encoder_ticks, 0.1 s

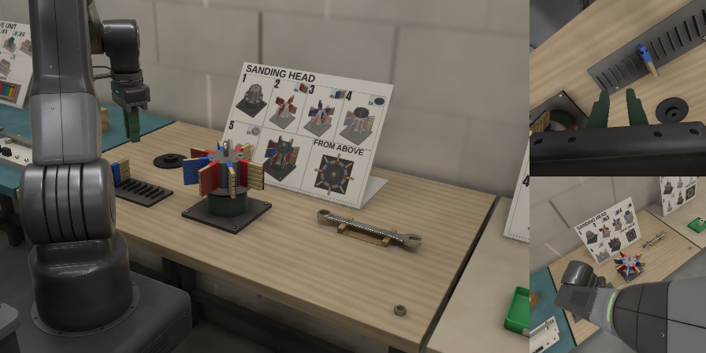R joints -40 35 88 0 57 70, 475 259 156, 0 0 -100, 50 87 0, 23. Torso joints 477. Base. Camera -416 -582 603, 79 44 -42, 49 -87 1
1596,2450,3044,2045,2697,2840,23,477,0,0,2048

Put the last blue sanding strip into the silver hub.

1575,2475,3023,2045,2694,2762,23,477,0,0,2048
